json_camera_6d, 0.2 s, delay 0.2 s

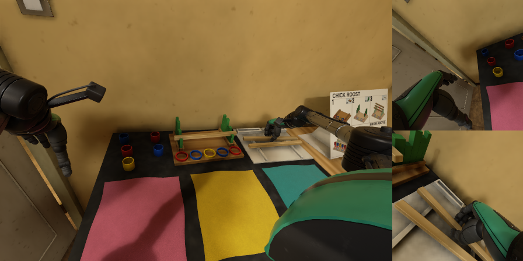R 361 37 837, -3 79 61, -30 -59 75, 11, tips 16 34 124, 21 61 125, 4 58 125, -12 56 122, -28 56 109. L -305 56 395, -9 82 56, 61 49 -62, 96, tips 15 12 123, 21 -106 124, 4 -106 125, -13 -107 122, -28 -104 102. Base. Head -38 28. Camera 1300, 9 -82 -56
{"right": {"position": [0.361, 0.037, 0.837], "rotation": [-0.954, 0.160, -0.254, -0.299, -0.586, 0.753], "gripper": 0.011, "thumb": [0.016, 0.034, 0.124], "index": [0.021, 0.061, 0.125], "middle": [0.004, 0.058, 0.125], "ring": [-0.012, 0.056, 0.122], "little": [-0.028, 0.056, 0.109]}, "left": {"position": [-0.305, 0.056, 0.395], "rotation": [0.789, -0.289, 0.542, 0.609, 0.490, -0.624], "gripper": 0.096, "thumb": [0.015, 0.012, 0.123], "index": [0.021, -0.106, 0.124], "middle": [0.004, -0.106, 0.125], "ring": [-0.013, -0.107, 0.122], "little": [-0.028, -0.104, 0.102]}, "base": [0.000, 0.000, 0.000], "head": [-0.662, 0.490]}

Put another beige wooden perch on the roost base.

{"right": {"position": [0.365, 0.015, 0.817], "rotation": [-0.954, 0.160, -0.254, -0.299, -0.586, 0.753], "gripper": 0.000, "thumb": [0.017, 0.050, 0.118], "index": [0.021, 0.052, 0.122], "middle": [0.004, 0.053, 0.123], "ring": [-0.012, 0.055, 0.121], "little": [-0.028, 0.056, 0.109]}, "left": {"position": [-0.305, 0.056, 0.394], "rotation": [0.789, -0.289, 0.542, 0.609, 0.490, -0.624], "gripper": 0.096, "thumb": [0.015, 0.012, 0.123], "index": [0.021, -0.106, 0.124], "middle": [0.004, -0.106, 0.125], "ring": [-0.013, -0.107, 0.122], "little": [-0.028, -0.104, 0.102]}, "base": [0.000, 0.000, 0.000], "head": [-0.662, 0.490]}
